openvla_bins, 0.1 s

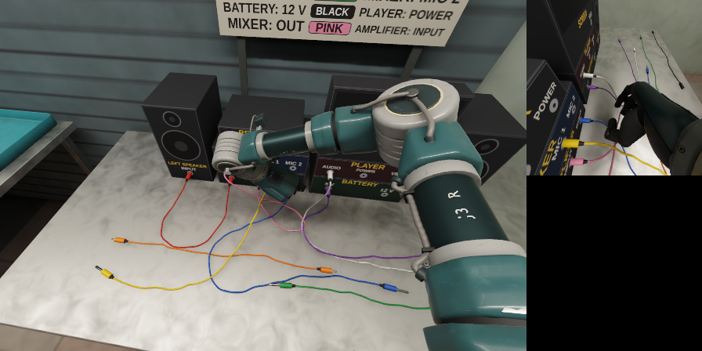R 61 24 661, 14 23 96, 90 37 -22, 12, tips 17 27 106, 17 67 107, 7 43 73, -10 41 64, -22 40 57. Base. Camera 652, 0 -67 -74

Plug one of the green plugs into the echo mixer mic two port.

148 137 124 127 126 141 33 128 128 128 128 128 128 128 128 128 128 128 128 128 128 128 128 128 128
